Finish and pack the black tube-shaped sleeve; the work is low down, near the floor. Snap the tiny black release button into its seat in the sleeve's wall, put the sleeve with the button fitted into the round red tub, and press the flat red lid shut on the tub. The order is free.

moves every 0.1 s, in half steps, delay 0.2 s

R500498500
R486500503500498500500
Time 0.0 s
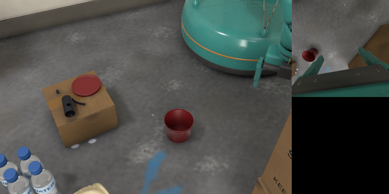C547 R585657401500600500590500456110e579600454

R462502508500496500500
R438504514500492500500
R420506519499490501500
R410508520500488503500
R405508523500486503495
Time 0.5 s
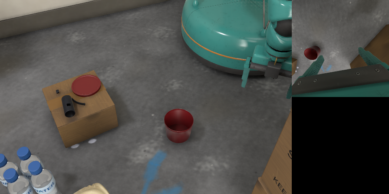C547 R570658404500600499593500462110e575602457

R403508525501486501500
R399504524501488501487e462494508
R398498522500488503500
R402500523501486501487
R399498524501486501500
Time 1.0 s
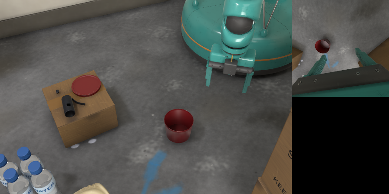C547 R543660411499600499597501474082e566603461

R399494524500486503486
R398494525500488503500
R395494525500488503487
R395494525501486501500
R396494524501486501487
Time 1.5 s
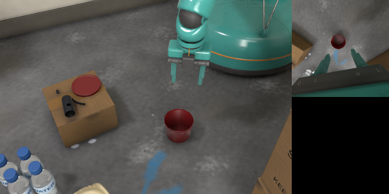C547 R515659418498600500599502487052e551603460

R396494521500488503500
R399492521499488501490
R400494522499486501500
R400496522499486501500
R400496522500488503500
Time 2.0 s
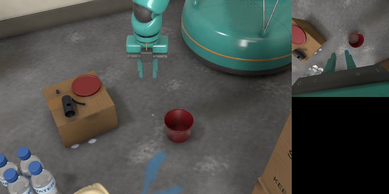C547 R490658423497600499600503498028e530602460

R400494522501488501500
R398492525500486500500
R396492526499486501500
R399494526499486501500
R400492525499488501500e404470536
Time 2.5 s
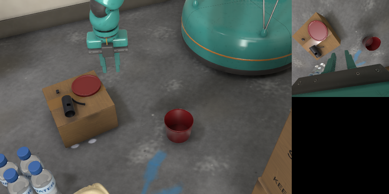C547 R462657430497600500599503511028e505601464

R400492522497488503500e398464539
R402496521497486503500
R403496522499486501500
R409494522499488501500
R419492520499490501500
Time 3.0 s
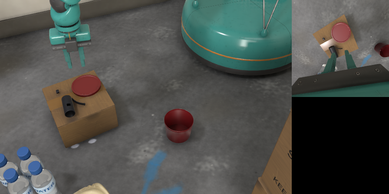C547 R432657437496600500597504525028e477593474

R431490515497490500500
R442490509496492502500
R455492507499494501500
R470494505
R483494501
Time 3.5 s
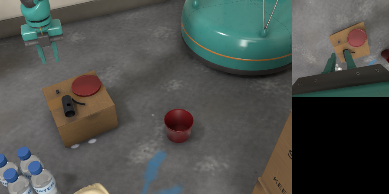C547 R417656441496600499595504532028e458581480

R492498500499500501500
hold
hold
hold
hold
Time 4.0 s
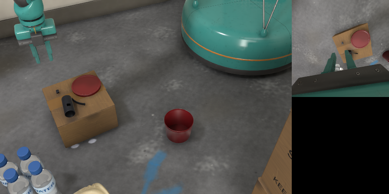C547 R414656441496600498595505532028e456579480

hold
R504496501
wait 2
R500496500
hold
R500498500
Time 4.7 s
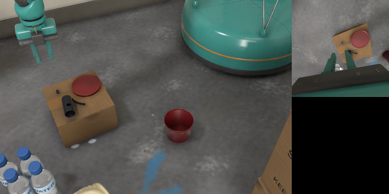C547 R414655441496600499595505532028e456579480

R503506500e500508500
R503520500e500522500
R501534501e500538500
R500544500e500544500
R500552500e499548499
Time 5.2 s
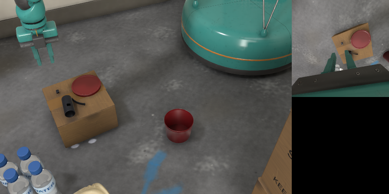C547 R414661441496600498595505532028e456584480

R501550501e499548499
R501544501e500544500
R500540500e499542501
R500540500e499542501
R501540501e499544501
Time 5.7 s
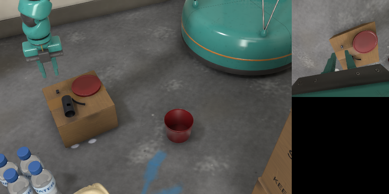C547 R414674441496600498595505532028e456596479

R501542501e500546500
R501540501e500546500
R500532500e500542500
R500518500e500528500
Re500508500
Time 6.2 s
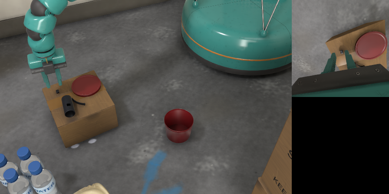C547 R414685441496600498595505532028e456609480

hold
hold
hold
hold
R506498497
R510500493
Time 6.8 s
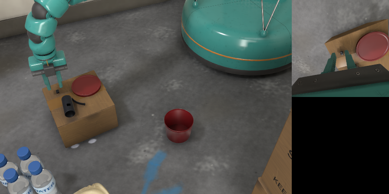C547 R414686441496600498595505532028e456610480

hold
hold
hold
hold
R503510500500502500503
R504520501500500500494
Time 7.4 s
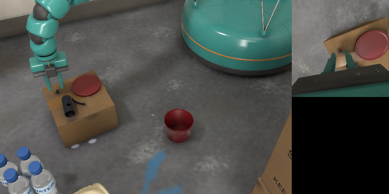C547 R415686440496600498595505532028e457610479

R501518501
R499510501499500501500
R500504500
hold
hold
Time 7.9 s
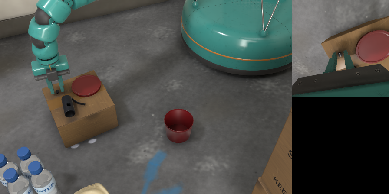C547 R416690440496600498595505532022e457612479

R500496500500500500478
hold
hold
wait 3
R505474494500504503500
R512450487499506507500
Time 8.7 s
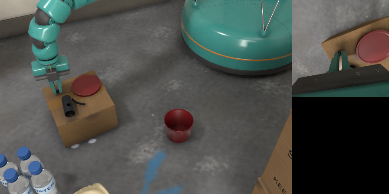C547 R416690440496600498595505532009e457612479

R530442471498510511500
R546450453498512511500
R564470440498512511500
R567484434498512511500
R569496441499512510500
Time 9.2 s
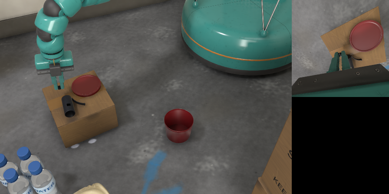C547 R425678430486599496596514523009e471614473

R558496450499510510500
R547500459497506509500
R534508469499504507500
R518514484500504503500
R504514493
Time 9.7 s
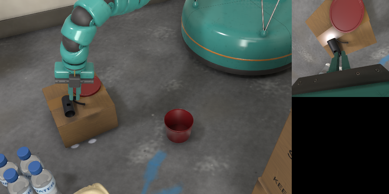C547 R438678418478598496596522515009e485617464

R500506497
hold
hold
R500498500
R499498501499498501500
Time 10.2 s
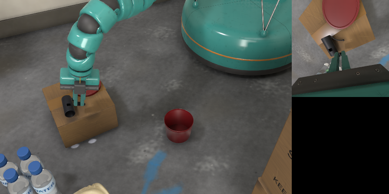C547 R439681416478597497597522514009e485618463

R490492502499492501500
R482488505500488500500
R475490509500484500500
R474494511500482500500
R476500508500484500500
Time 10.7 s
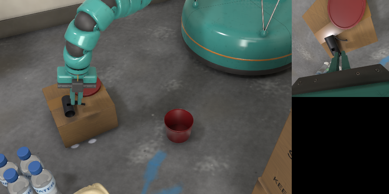C547 R436680417478597495595523522009e482617465

R480502506500488500500
R487504505500492500500
R492502503500494500500
hold
hold
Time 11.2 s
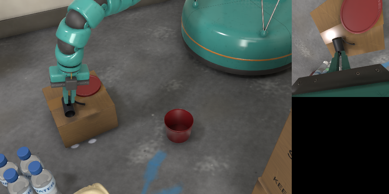C547 R431681419479597493592522532009e477615468

hold
R500502500
R499506501
R499508501
R499506501
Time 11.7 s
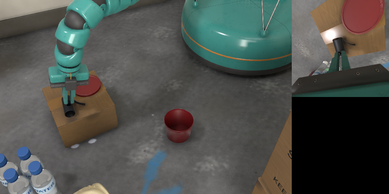C547 R431682419479597493592522532009e477616468

R500504500
R500504500
R500504500
hold
R501502501
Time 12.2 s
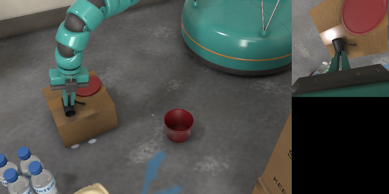C547 R430683419479597493592522532009e476617468

R500502500
R500502500
hold
R503500500
R503496500
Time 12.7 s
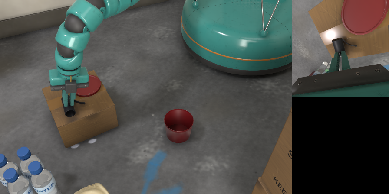C547 R430684419479597493592523532009e476617468

R504490501
R503486503
R503484500
R503486500
R501490501
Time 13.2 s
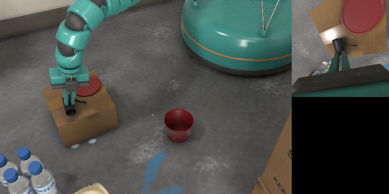C547 R431681419479597493592522532009e477616468

hold
hold
hold
R501494499
R501482499e501488499
R500466500e501472501
